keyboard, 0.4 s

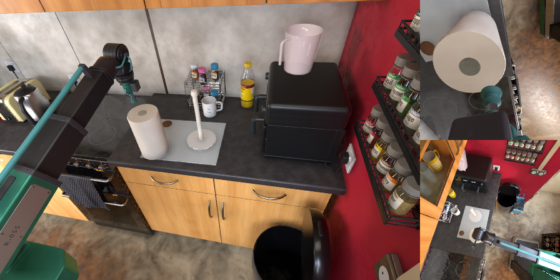R -345 506 780, 0 100 0, -22 0 -98, 40. Camera 1752, -6 69 72, 100 9 0

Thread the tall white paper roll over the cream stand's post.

> a7 f64 w5 x40
